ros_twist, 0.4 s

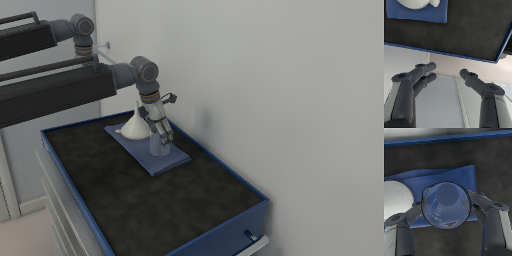R 790 -182 77, 26 -1 -96, -3 -100 1, 63, tips 0 -43 145, 12 37 147, -12 36 146. L 670 148 120, -1 0 -100, -99 -12 1, 45, tips 0 31 146, 12 -30 147, -12 -30 146. Camera 325 -891 603, 56 66 -50, 80 -60 10

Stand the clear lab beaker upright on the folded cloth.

right_twist: {linear: {x: -0.014, y: -0.001, z: 0.072}, angular: {x: 0.00, y: 0.00, z: 0.00}}
right_gripper: {position: 0.079}
right_thumb: {thumb_x: 0.000, thumb_y: -0.028, thumb_z: 0.000}
right_index: {index_x: 0.000, index_y: 0.030, index_z: 0.000}
right_middle: {middle_x: 0.000, middle_y: 0.033, middle_z: 0.000}
left_twist: {linear: {x: 0.000, y: 0.000, z: 0.000}, angular: {x: 0.00, y: 0.00, z: 0.00}}
left_gripper: {position: 0.045}
left_thumb: {thumb_x: 0.000, thumb_y: 0.000, thumb_z: 0.000}
left_index: {index_x: 0.000, index_y: 0.000, index_z: 0.000}
left_middle: {middle_x: 0.000, middle_y: 0.000, middle_z: 0.000}
